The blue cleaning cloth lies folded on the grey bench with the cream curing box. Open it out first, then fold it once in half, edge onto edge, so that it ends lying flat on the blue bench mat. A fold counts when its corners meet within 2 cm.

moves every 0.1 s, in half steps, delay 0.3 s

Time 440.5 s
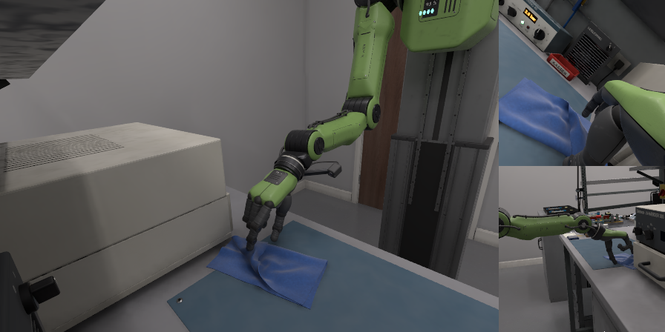C519 R498574353471593479444466425046t516505624i515588625m506543574r490540566e574530435

R492498493
R494494493
R495490495
R495488495500500500500
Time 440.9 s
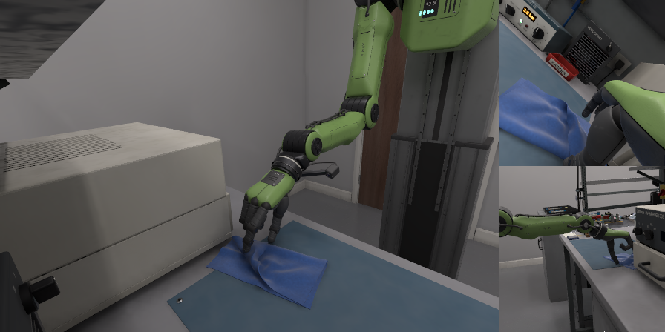C519 R497574352471594479444466425046t515505624i515588625m506543574r490540566e573530434

R493486495
R492484493
R493484495
R495490497
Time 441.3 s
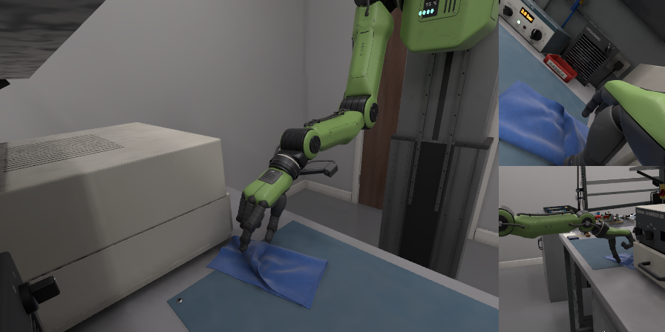C519 R496573351471594479444466425045t515505624i515588625m506543574r490540566e572529434

hold
R500500500
hold
R502500500502500498500t500504500i500496500
